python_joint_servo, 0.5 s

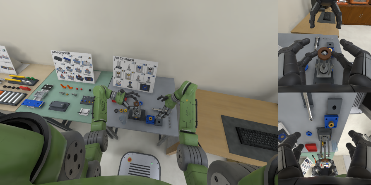R joints -1 -23 69 67 150 142 -46, 457 -91 179, 0 41 -91, -100 0 0, 119, tips 18 -68 146, 18 68 147, -18 68 147, -18 -68 147. L joints 17 -16 54 56 123 -138 51, 459 81 204, 0 -94 -35, -100 0 0, 74, tips 18 45 147, 18 -44 146, -18 -25 147, -18 26 147. Torso joints 807. Base. Camera 105 11 824, 58 8 -81, 14 -99 0
right.servo_j([-0.011, -0.406, 1.202, 1.166, 2.616, 2.485, -0.798])
right.gripper.move(0.119)
right.move_thumb(0.018, -0.068, 0.146)
right.move_index(0.018, 0.068, 0.147)
right.move_middle(-0.018, 0.068, 0.147)
right.move_ring(-0.018, -0.068, 0.147)
left.servo_j([0.305, -0.274, 0.951, 0.979, 2.139, -2.406, 0.890])
left.gripper.move(0.074)
left.move_thumb(0.018, 0.045, 0.147)
left.move_index(0.018, -0.044, 0.146)
left.move_middle(-0.018, -0.025, 0.147)
left.move_ring(-0.018, 0.026, 0.147)
torso.move(0.807)
base.move(0.000, 0.000, 0.000)

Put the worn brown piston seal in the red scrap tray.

right.move_index(0.018, 0.067, 0.147)
right.move_middle(-0.018, 0.067, 0.147)
right.move_ring(-0.018, -0.067, 0.147)
left.servo_j([0.318, -0.290, 1.027, 0.974, 2.208, -2.471, 0.989])
left.move_index(0.018, -0.045, 0.146)
left.move_middle(-0.018, -0.015, 0.144)
left.move_ring(-0.018, 0.015, 0.145)
